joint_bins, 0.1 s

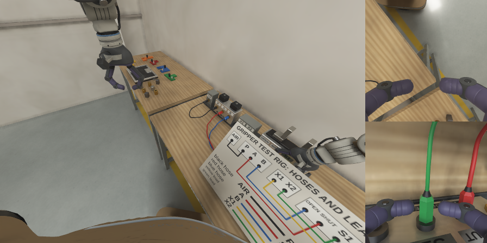R joints 65 66 -79 96 -61 -7 75, 407 -394 904, 23 20 -95, 73 62 30, 26, tips 0 -22 129, 0 21 130. L joints 137 12 -141 71 -72 54 53, 461 271 1202, 0 0 -100, -12 99 0, 28, tips 0 23 130, 0 -22 131. Torso joints 585. Base. Camera 97 11 1454, 67 11 -73, 15 -99 0

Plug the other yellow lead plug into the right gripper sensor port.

131 138 132 143 121 129 137 53 128 128 128 128 128 128 128 128 128 128 128 128 128 57 128 128 128 128 128 128 128 128 128 128
